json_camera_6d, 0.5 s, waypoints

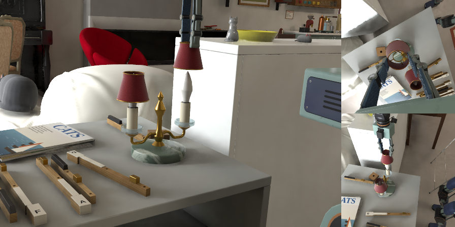R 53 -203 1123, -4 97 23, 37 23 -90, 51. Camera 384, 5 -97 -23
{"arm": {"position": [0.053, -0.203, 1.123], "rotation": [0.929, -0.043, 0.367, 0.367, 0.226, -0.902], "gripper": 0.051}}

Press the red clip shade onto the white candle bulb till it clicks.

{"arm": {"position": [0.050, -0.159, 1.133], "rotation": [0.931, -0.040, 0.362, 0.361, 0.229, -0.904], "gripper": 0.048}}
